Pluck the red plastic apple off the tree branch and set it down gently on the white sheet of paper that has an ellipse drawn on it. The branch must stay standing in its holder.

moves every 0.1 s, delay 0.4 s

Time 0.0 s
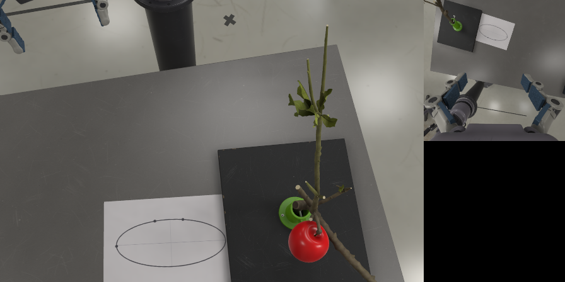C573 R449639333514594468406503466106

hold
R502501499499499500500
R504502497499497499500
R509504492498494497500
R514507488496491496500
R519509483494488495500
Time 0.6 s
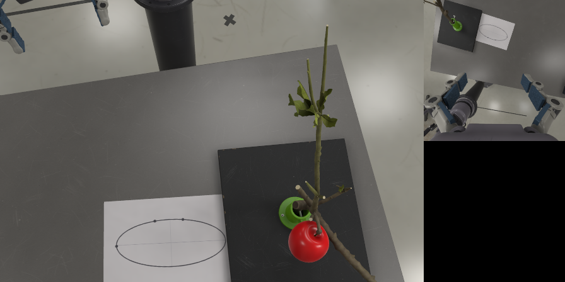C573 R450639332515593467406503466106

R523510479493486495497
R524510478493485495507
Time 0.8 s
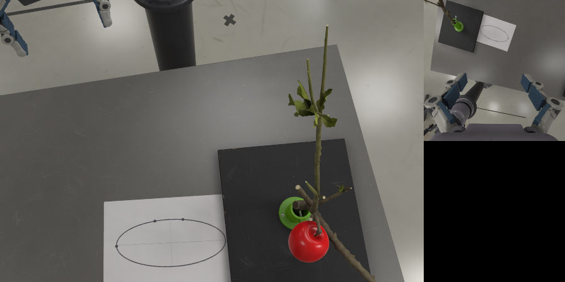C573 R452640330519592466408504460106

R524510477494484495500
R525510475494484495500
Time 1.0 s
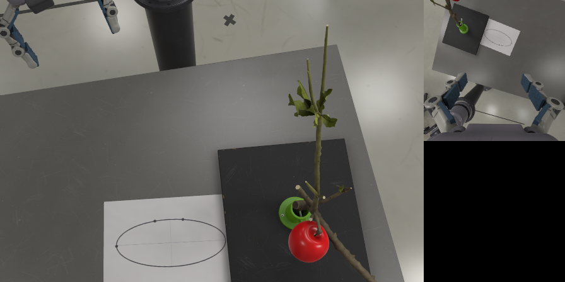C573 R455642327524590465412505453106

R525510474494484495500
R526511474494484495500
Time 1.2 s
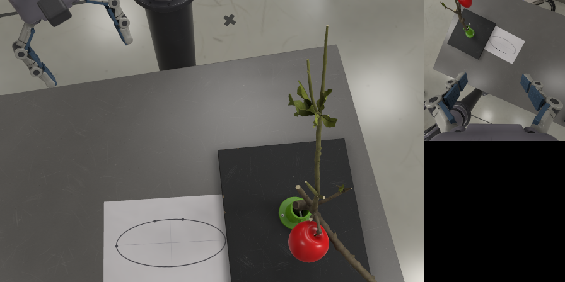C573 R461644322531588463418505443103

R525510474494484496500
R526510473494483496503
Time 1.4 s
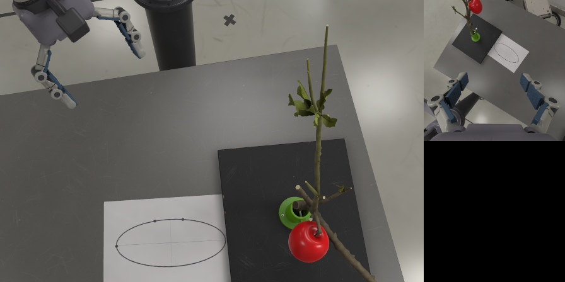C573 R466646317539585464426506433103

R527511471494483497497
R527511470495484497500
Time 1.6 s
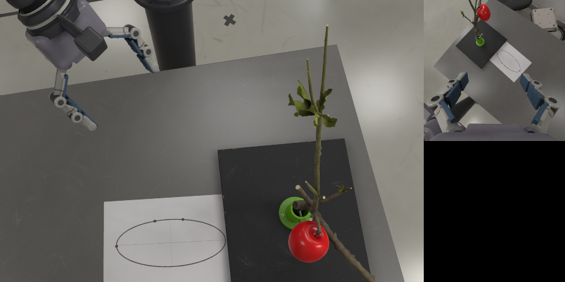C573 R472649311546582465435505424103

R527511471495483497494
R527512471495483497500
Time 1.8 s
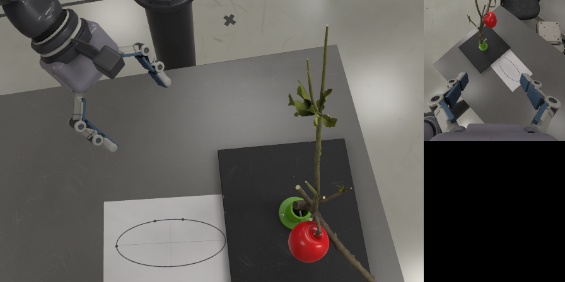C573 R477651305553579468445503416106

R527512470495484498500
R529512470495483498500
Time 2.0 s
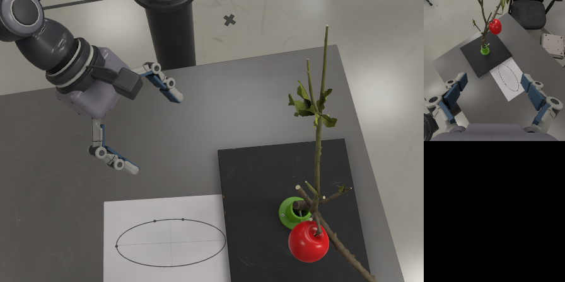C573 R483653298558577472456500410100

R529513471495483498500
R529514472495483498503
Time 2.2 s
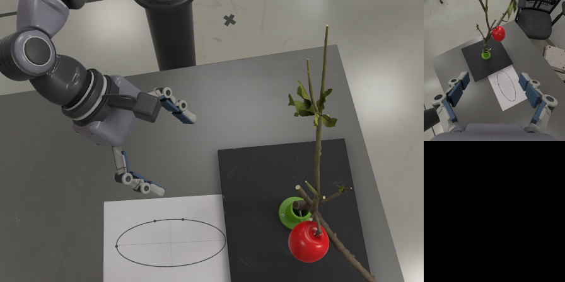C573 R489656291563574477469498405099

R529514473496483499503
R529515475496483499497
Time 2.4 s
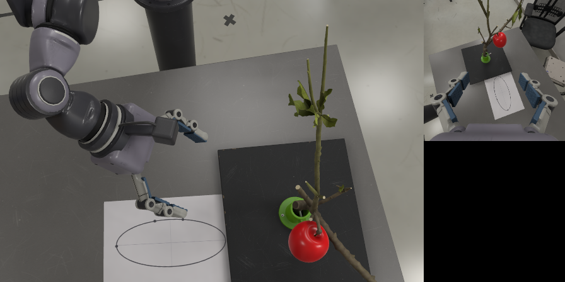C573 R495658284566573483481494402099

R528516477495484499500
R528518479495484500500
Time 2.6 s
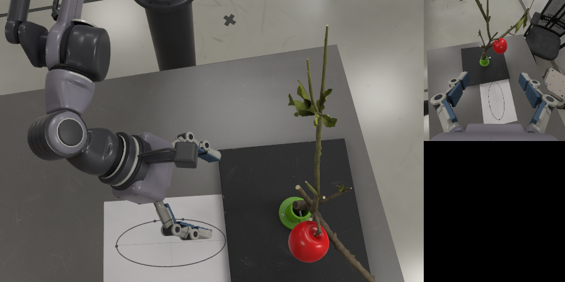C573 R503662276570571491498490401102

R528518482496483500500
R528520486496483500500
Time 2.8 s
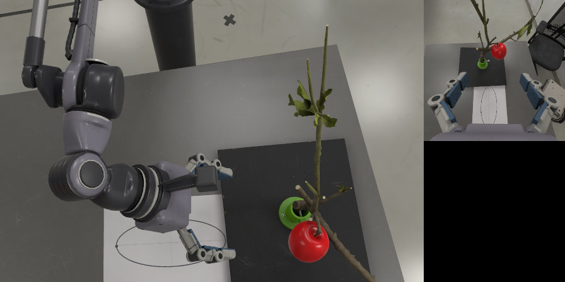C573 R508665272570571497508488401099

R525520490495484500500
R522519494495486500500
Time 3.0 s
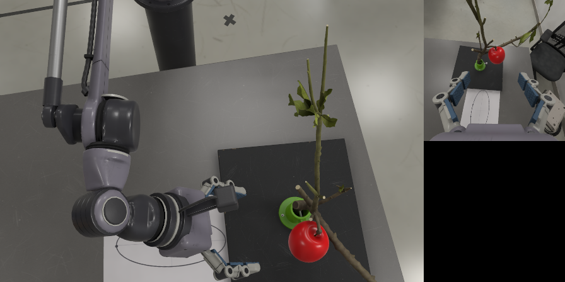C573 R514668267570571503520484403097

R517516499497488501503
R512512501498492501503
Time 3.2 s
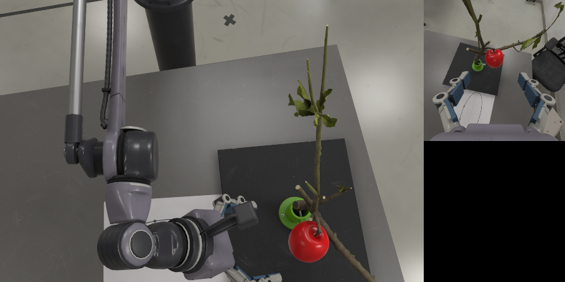C573 R520673264569571510533482407097

R507508501498495500496
R504504500499497500500
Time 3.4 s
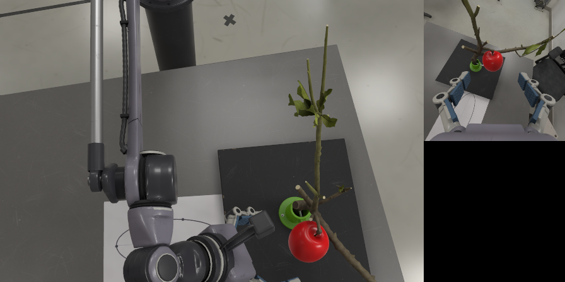C573 R525677262568572515543478412097

hold
R500500500
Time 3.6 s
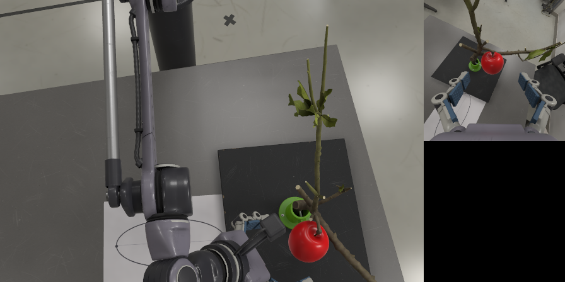C573 R528680263566573519549477416100

hold
hold
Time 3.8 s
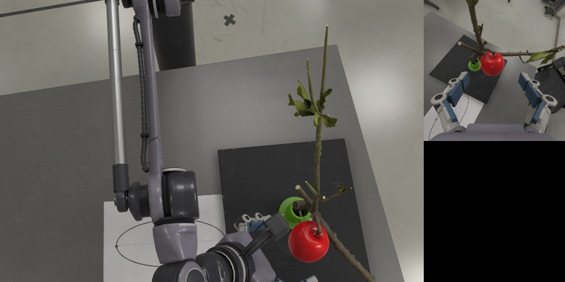C573 R529681263565573520551476418094

hold
R502503501
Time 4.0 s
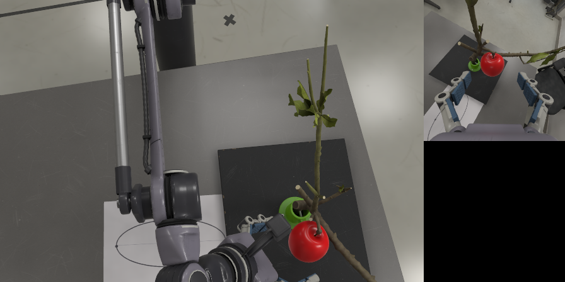C573 R529681263565573520552477418094

R505507503
R510511505
R514515507
R515517507
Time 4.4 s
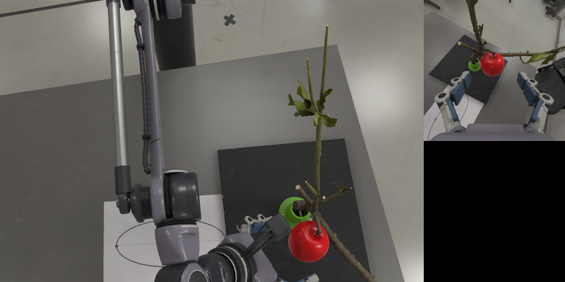C573 R529681263565573520551477418094

R515518507
R513515506
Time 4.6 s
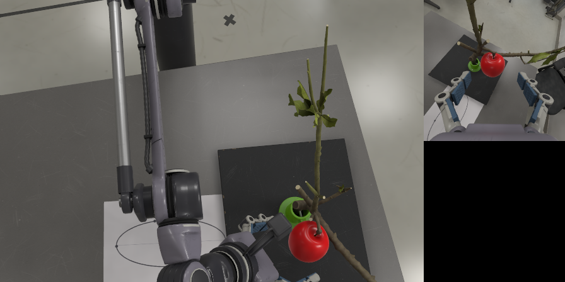C573 R531683264565573520551477418094

R510512505
R507509504
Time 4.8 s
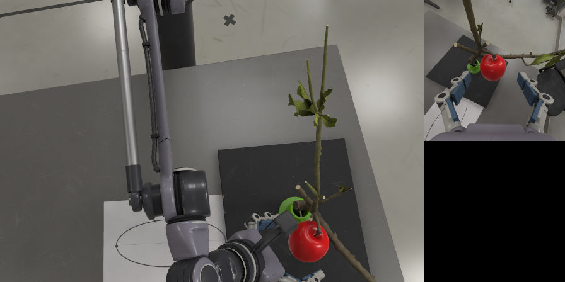C573 R535687265565573520551477417094

R505505502
R502502501
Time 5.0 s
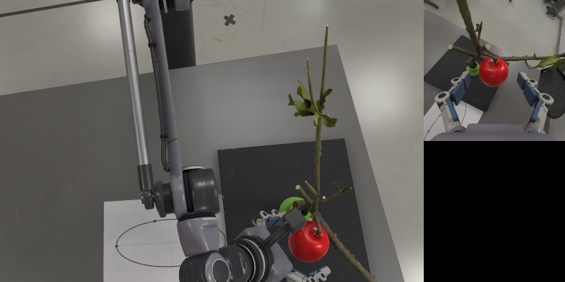C573 R537690266565573520551477418094

hold
hold
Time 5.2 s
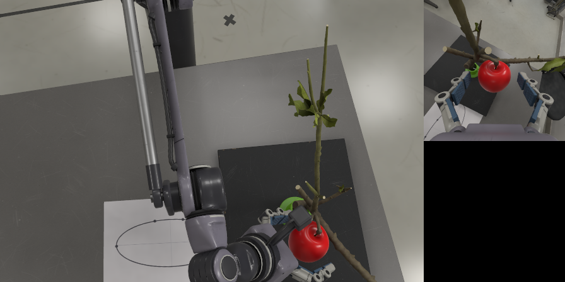C573 R539693267565573520551477417094

R500500500500500500460
R500500500500500500460
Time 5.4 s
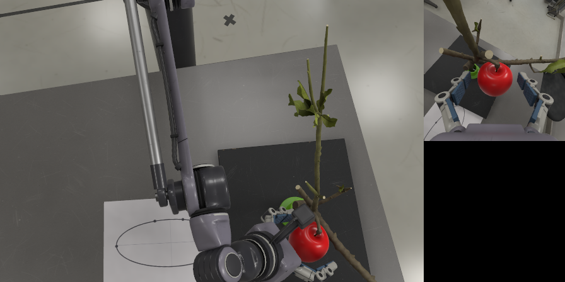C573 R540693268565573520551477418094

R500500500500500500460
R500500500500500500460
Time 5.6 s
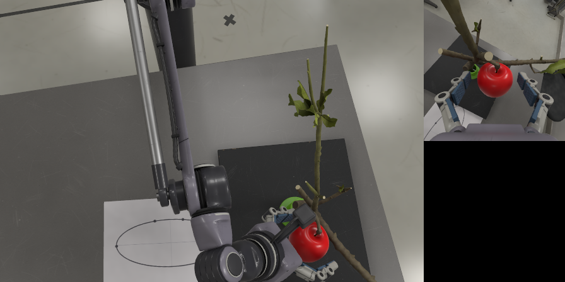C573 R540694268565573520551477418094

R500500500500500500460
R500500500500500500490
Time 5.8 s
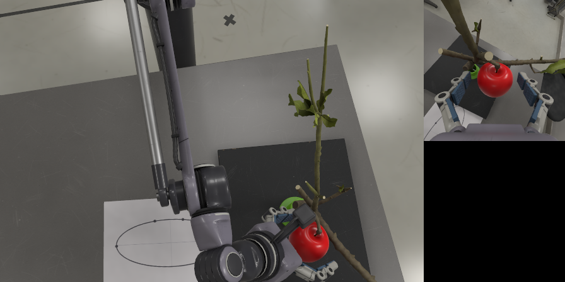C573 R540694268565573520551477418083

R500500500500500500490
R500500500500500500490
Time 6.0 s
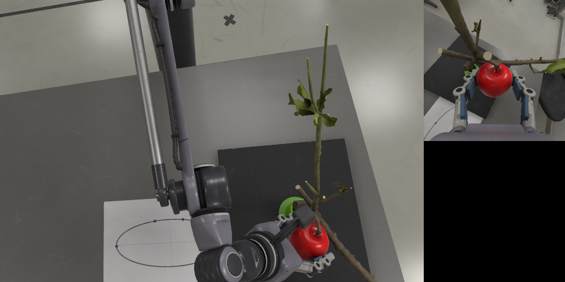C573 R540694268565573520552477418062

hold
hold
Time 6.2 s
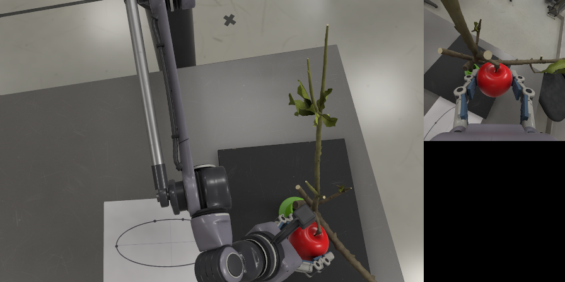C573 R540694268565573520552477418061

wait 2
R499501499
R498504498
R496508497
R494510495
R490509493
R487506492
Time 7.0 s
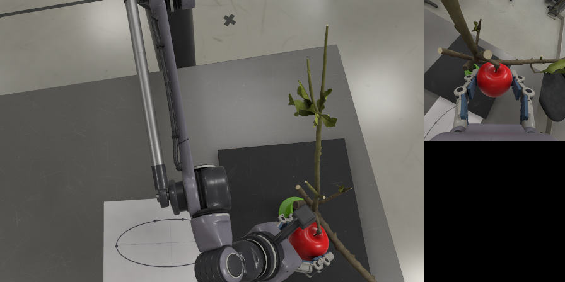C573 R540694267565573520552477418061

R484501491
R483498491
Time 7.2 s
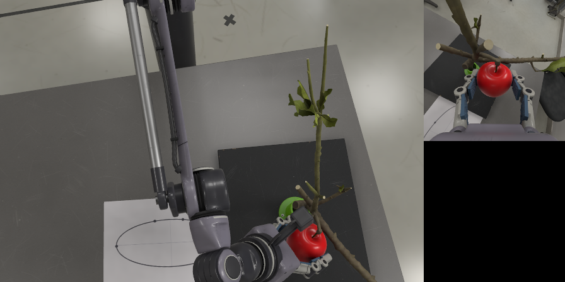C573 R539696267565573520552477418061

R486497493
R491497496
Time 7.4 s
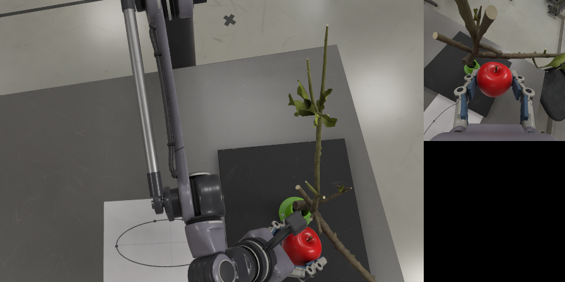C573 R536698265565573520552477418061

hold
hold
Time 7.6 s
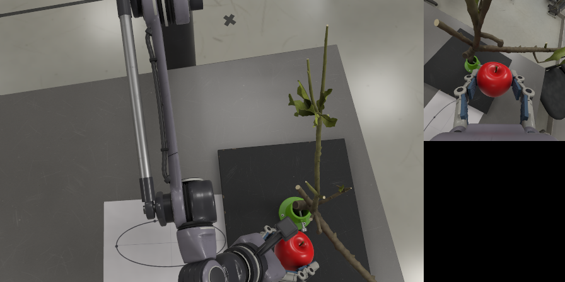C573 R533698263565573520552477418061

R500500500
hold
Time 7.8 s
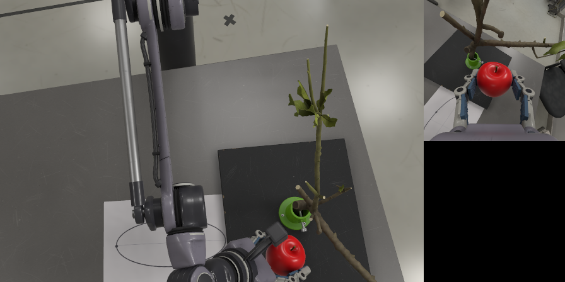C573 R530697262565573520552477418061

R499500500
R495501500500502499500
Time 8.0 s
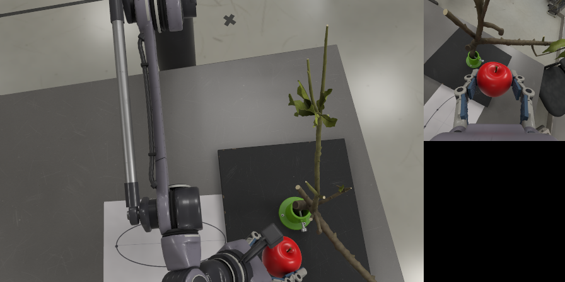C573 R529697262565573520552477418061

R489503499501505498500
R479507499502508496500
R469512501502512495500
R461517503503515494500
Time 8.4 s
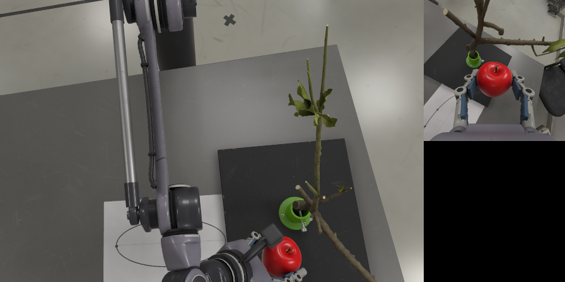C573 R529697262565573520551477417061

R458522505504516494500
R458525507504516494500
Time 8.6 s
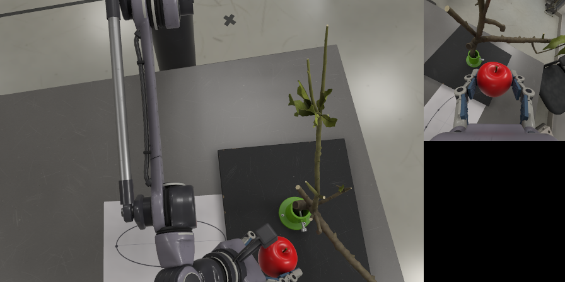C573 R526698261568571518547476415061

R460527508503515495500
R462529508503515495500
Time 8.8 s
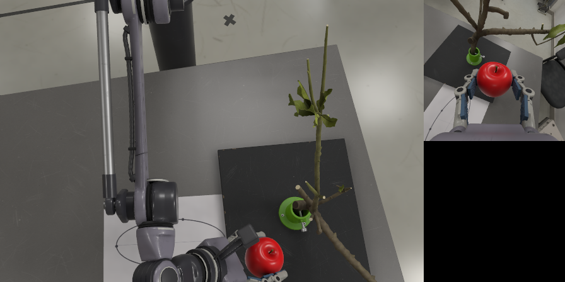C573 R518701262572568511537476410061

R463530508503516494500
R467530508503516494500
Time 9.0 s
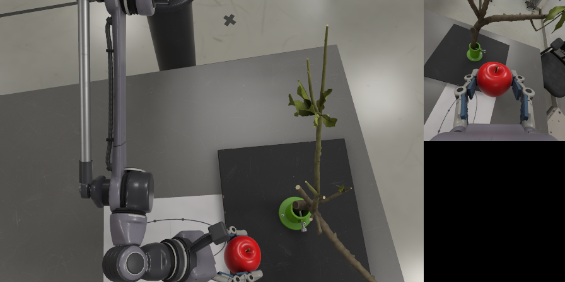C573 R509706263577564504524477406061

R469531508503516493500
R474530507503515492500
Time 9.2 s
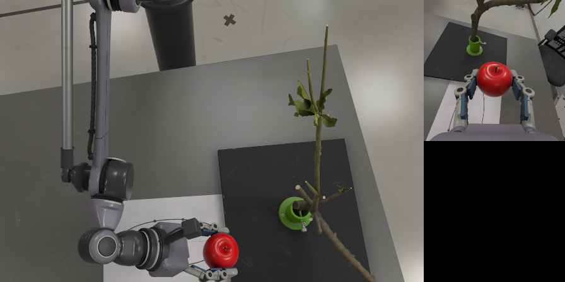C573 R500713265579561496511478403061

R478530507503514492500
R484527505502513493500
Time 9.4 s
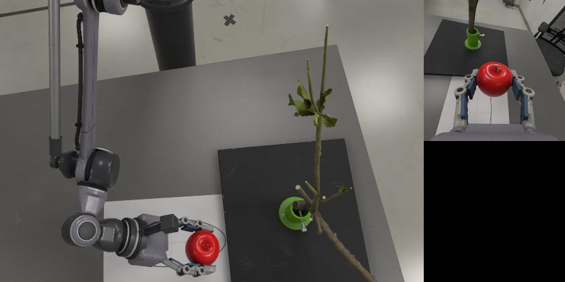C573 R492719267581556487498480402061

R489523503502511493500
R493519501501509494500
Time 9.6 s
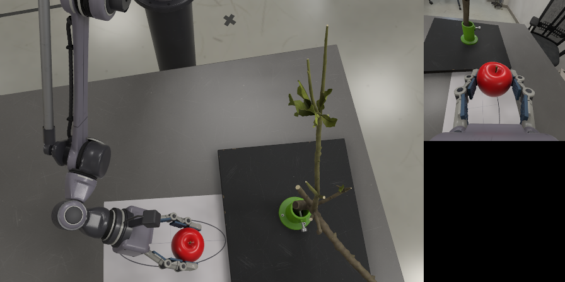C573 R486726269583552478485483403061

R496514501501507495500
R498509501501504496500
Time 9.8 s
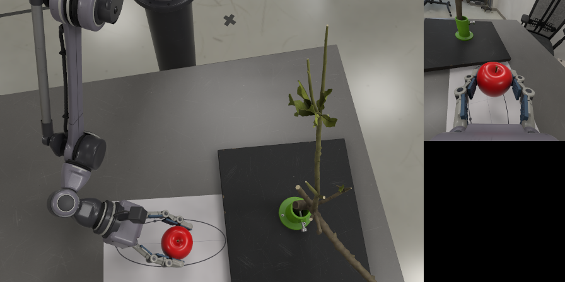C573 R481733270583547470474486405061

R499505500500502498500
R500502500500501499500
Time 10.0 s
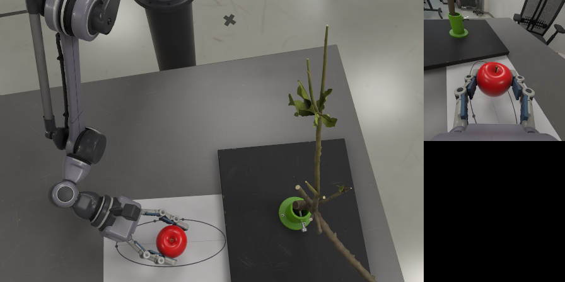C573 R479737270583543464465488407061

hold
hold
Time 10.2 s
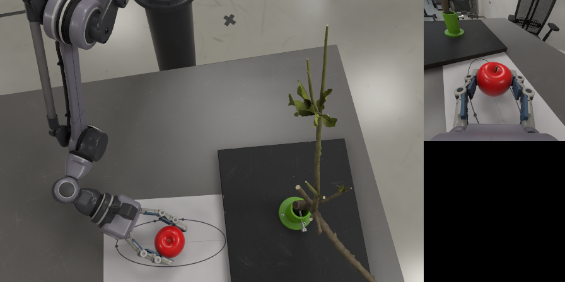C573 R479740271582540460460490409061

R500502500
R500505500
